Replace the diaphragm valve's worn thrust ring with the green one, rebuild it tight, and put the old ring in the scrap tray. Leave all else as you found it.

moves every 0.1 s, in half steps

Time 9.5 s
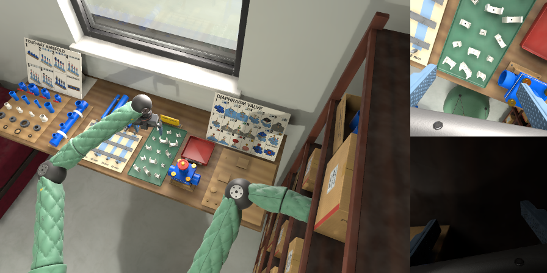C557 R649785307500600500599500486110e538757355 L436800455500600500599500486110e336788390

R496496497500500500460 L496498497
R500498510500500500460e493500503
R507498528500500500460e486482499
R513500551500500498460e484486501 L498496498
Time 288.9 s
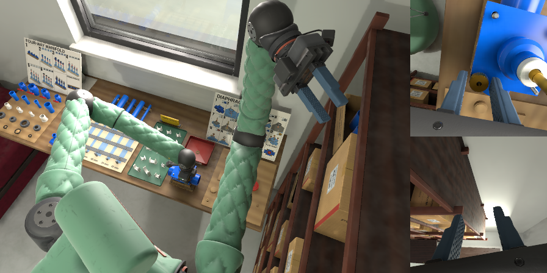C557 R559592326541513410519402495040e542708387 L484839409500600500526500597031e375731442

L500498498500384500500
L502496498502386500500
L501498496502384500500e486542489
L501498496502386500500
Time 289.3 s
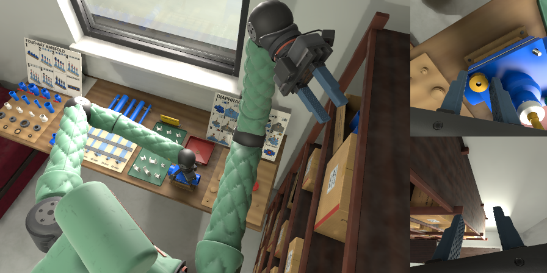C557 R559592326541513410519402495040e542708387 L484839409500600500453500588031e371739439

L501498496500386500500e486540487
L501498496500386498500
L500498498502384500500e487542485
L500500498500382500500
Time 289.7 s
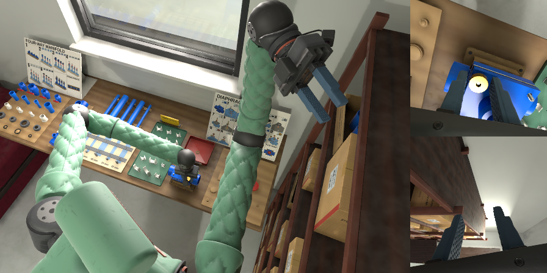C557 R559592326541513410519402495040e542708387 L484839409500600500401500514031e367748436

L500498498500384500500e491540484
L501498496500384500500
L503496496502386500484
L501498496500416500500e496532487
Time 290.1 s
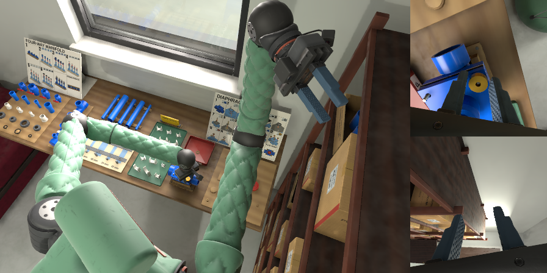C557 R559592326541513410519402495040e542708387 L484839409500600500423500436024e364757432

L500498498500464500500
hold
L500498498500502500500
L500498498500536500492
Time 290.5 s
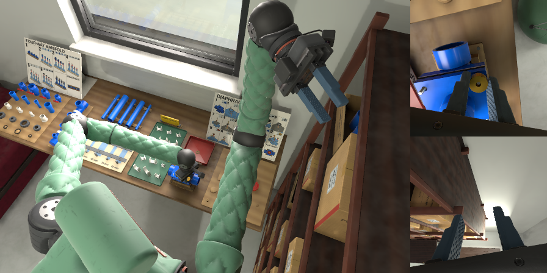C557 R559592326541513410519402495040e542708387 L484839409500600500427500432023e363758432

L500498498502582500500e513472515
L500498498502610500500
L500498498500616500500e519460518
L500498498500616500500
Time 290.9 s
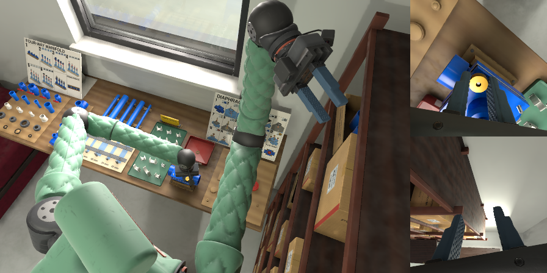C557 R559592326541513410519402495040e542708387 L484839409500600500400500503023e366751435

L500498498502616500500e521458518
L500498498502618500500
L500498498500616500500
L500498498500614500500e524460515
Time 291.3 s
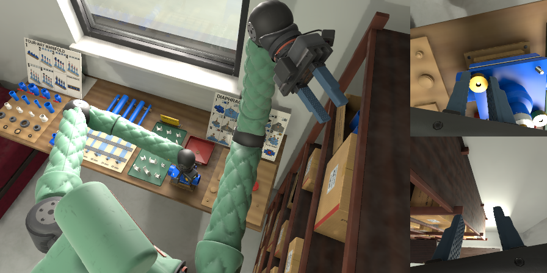C557 R559592326541513410519402495040e542708387 L484839409500600500437500577023e369743438

L501498496500616500500
L503498496500616500500
L503498496500614500500e526466511
L503498496500616500500
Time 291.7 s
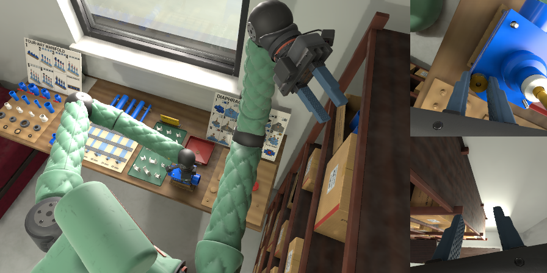C557 R559592326541513410519402495040e542708387 L484839409500600500517500599023e373734441

L501498496500614500500e526460511
L501498496500616500500
L501498496500616500500e529460510
L501498496500614500500
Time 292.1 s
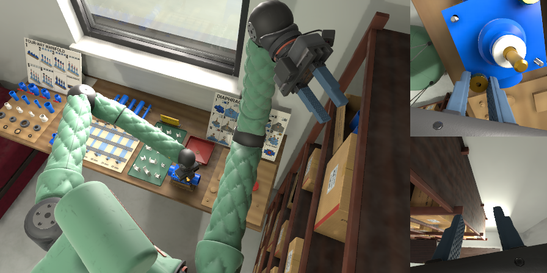C557 R559592326541513410519402495040e542708387 L484839409500600500585500552023e378725443

L501498496500616500500e529464508
L501498496502616500500
L501498496502614500500e533462506
L501498496500614500500
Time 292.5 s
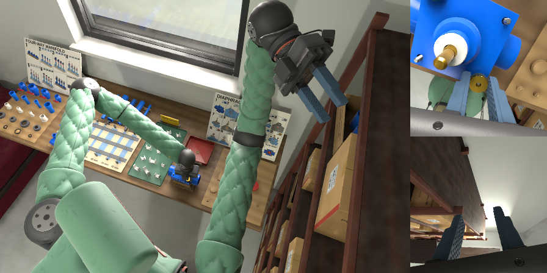C557 R559592326541513410519402495040e542708387 L484839409500600500595500470023e384716444

L501498496500618500500e538464503
L499498496500614500500
L499498496500616500500e538462501
L499498496500614500500
